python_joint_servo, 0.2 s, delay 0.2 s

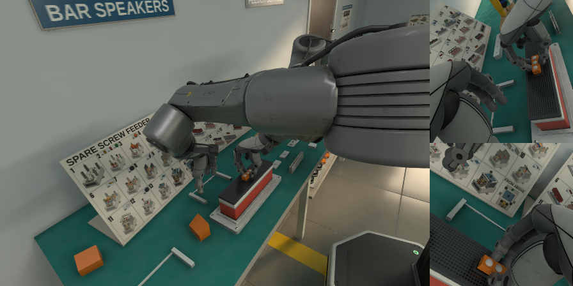R joints 98 4 -96 92 60 -88 129, 570 214 110, 3 -1 -100, 97 -25 3, 12, tips 16 37 133, 25 65 135, 7 66 134, -11 47 61. L joints 89 78 -94 91 138 -56 -64, 634 364 178, 0 0 -100, -21 98 0, 65, tips 12 -11 134, 26 -91 136, 7 -91 135, -11 -43 71. Torso joints 643. Base. Camera 354 772 565, 44 -75 -49, -89 -45 -11
right.servo_j([1.717, 0.061, -1.676, 1.600, 1.052, -1.534, 2.244])
right.gripper.move(0.012)
right.move_thumb(0.016, 0.037, 0.133)
right.move_index(0.025, 0.065, 0.135)
right.move_middle(0.007, 0.066, 0.134)
right.move_ring(-0.011, 0.047, 0.061)
left.servo_j([1.549, 1.364, -1.638, 1.585, 2.414, -0.982, -1.124])
left.gripper.move(0.065)
left.move_thumb(0.012, -0.011, 0.134)
left.move_index(0.026, -0.091, 0.136)
left.move_middle(0.007, -0.091, 0.135)
left.move_ring(-0.011, -0.043, 0.071)
torso.move(0.643)
base.move(0.000, 0.000, 0.000)

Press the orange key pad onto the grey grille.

right.servo_j([1.715, 0.057, -1.677, 1.596, 1.051, -1.535, 2.246])
right.gripper.move(0.000)
right.move_thumb(0.016, 0.043, 0.132)
right.move_index(0.025, 0.062, 0.134)
right.move_middle(0.007, 0.064, 0.133)
left.move_thumb(0.012, -0.010, 0.134)
left.move_middle(0.007, -0.092, 0.135)
left.move_ring(-0.011, -0.043, 0.070)
